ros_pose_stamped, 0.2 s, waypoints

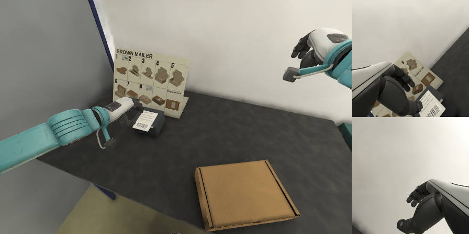R 527 -285 1202, 60 -16 -79, 76 -21 62, 43, tips 15 18 125, 21 76 125, 4 76 125. L 504 180 994, 44 -18 -88, -79 38 -48, 34, tips 15 -22 124, 21 -71 125, 4 -71 125. Base. Head 4 46. Camera 145 6 1375, 69 5 -72, 7 -100 0
right_pose: {position: {x: 0.5273, y: -0.2855, z: 1.2016}, orientation: {x: 0.751, y: 0.575, z: 0.201, w: 0.257}}
right_gripper: {position: 0.0431}
right_thumb: {thumb_x: 0.0152, thumb_y: 0.0177, thumb_z: 0.1246}
right_index: {index_x: 0.0209, index_y: 0.0756, index_z: 0.1250}
right_middle: {middle_x: 0.0040, middle_y: 0.0760, middle_z: 0.1254}
left_pose: {position: {x: 0.5044, y: 0.1804, z: 0.9944}, orientation: {x: -0.519, y: 0.819, z: -0.202, w: 0.141}}
left_gripper: {position: 0.0339}
left_thumb: {thumb_x: 0.0152, thumb_y: -0.0222, thumb_z: 0.1241}
left_index: {index_x: 0.0215, index_y: -0.0708, index_z: 0.1252}
left_middle: {middle_x: 0.0037, middle_y: -0.0713, middle_z: 0.1254}
base: {forward: 0.0000, left: 0.0000, turn_left: 0.000}
head: {pan: 0.072, tilt: 0.805}

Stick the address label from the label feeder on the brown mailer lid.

right_pose: {position: {x: 0.5272, y: -0.2856, z: 1.2015}, orientation: {x: 0.751, y: 0.575, z: 0.199, w: 0.257}}
right_gripper: {position: 0.0425}
right_thumb: {thumb_x: 0.0150, thumb_y: 0.0182, thumb_z: 0.1248}
right_index: {index_x: 0.0213, index_y: 0.0762, index_z: 0.1253}
left_pose: {position: {x: 0.4970, y: 0.1866, z: 0.9697}, orientation: {x: -0.543, y: 0.777, z: -0.255, w: 0.189}}
left_gripper: {position: 0.0279}
left_thumb: {thumb_x: 0.0152, thumb_y: -0.0242, thumb_z: 0.1240}
left_index: {index_x: 0.0215, index_y: -0.0668, index_z: 0.1252}
left_middle: {middle_x: 0.0037, middle_y: -0.0673, middle_z: 0.1254}
base: {forward: -0.0004, left: -0.0005, turn_left: 0.000}
head: {pan: 0.071, tilt: 0.804}
